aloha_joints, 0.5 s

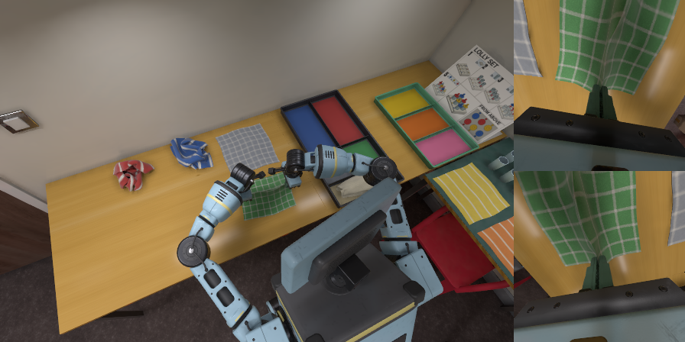R joints 137 23 -100 87 -77 86 -20, 560 -93 875, 0 0 -100, 99 -12 0, 2. L joints 129 24 -87 82 -87 95 -39, 582 112 875, 0 0 -100, -99 14 0, 2. Torso joints 293. Base. Camera 181 274 1943, 41 -22 -89, -41 -91 4
[2.248, 0.414, -1.526, 1.435, -1.510, 1.657, -0.689, 0.02, 2.399, 0.396, -1.738, 1.515, -1.351, 1.507, -0.354, 0.02, 0.293, 0.000, 0.000, 0.000]

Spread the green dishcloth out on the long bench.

[2.312, 0.503, -1.503, 1.638, -1.492, 1.700, -0.322, 0.00, 2.430, 0.341, -1.684, 1.469, -1.361, 1.530, -0.564, 0.00, 0.293, 0.000, 0.000, 0.000]
